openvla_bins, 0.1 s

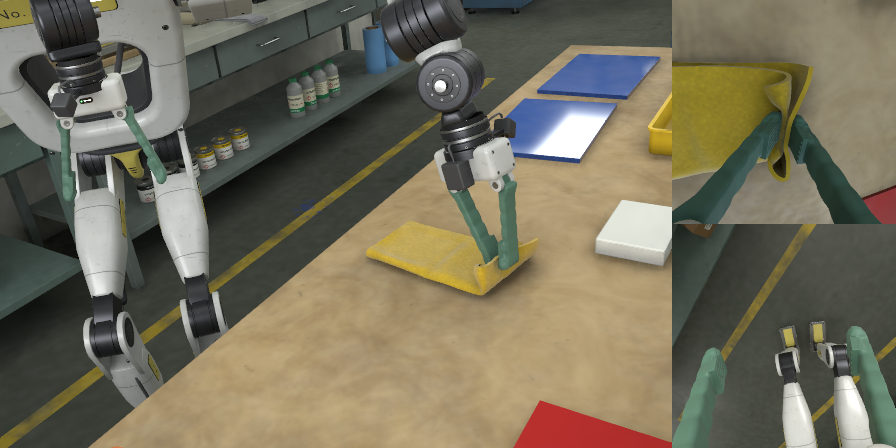R -340 -63 1044, 13 88 47, -98 20 -10, 124. L 224 46 918, 31 92 24, 57 2 -82, 6. Camera 1349, -13 -88 -47

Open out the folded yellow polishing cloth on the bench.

128 128 128 128 128 128 255 128 128 128 128 128 128 82
